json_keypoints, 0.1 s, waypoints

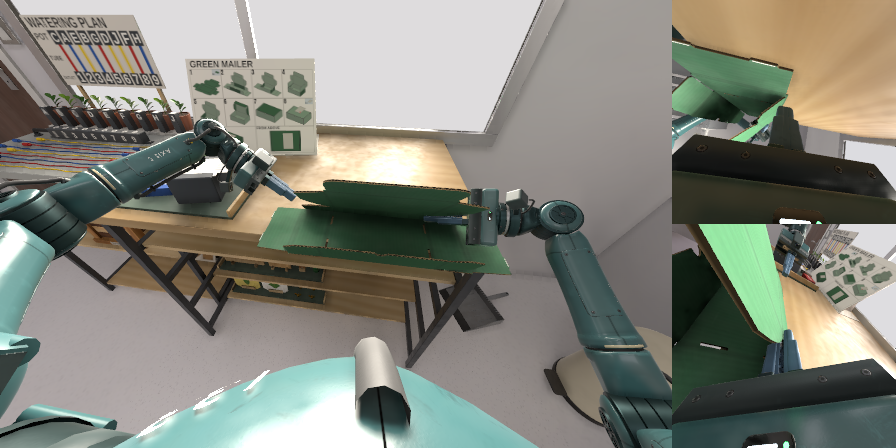R 509 -140 45, 21 95 -24, 76 0 65, 2. L 545 186 44, -2 -78 -63, 100 -2 -1, 0. Base. Head 8 43. Camera 111 12 368, 72 10 -68, 14 -99 0
{"right": {"points": [484.2, -254.2, 73.6, 500.5, -140.2, 38.0, 517.6, -140.3, 52.6]}, "left": {"points": [547.3, 279.4, 118.8, 555.4, 185.8, 43.5, 535.4, 186.1, 43.6]}, "base": [0.0, 0.0, 0.000], "head": [0.141, 0.750]}

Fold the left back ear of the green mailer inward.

{"right": {"points": [487.2, -254.5, 71.7, 502.6, -140.6, 35.8, 518.2, -140.6, 48.3]}, "left": {"points": [547.2, 278.4, 119.4, 555.6, 185.5, 43.3, 535.6, 185.7, 43.4]}, "base": [-0.3, 0.4, 0.000], "head": [0.122, 0.736]}
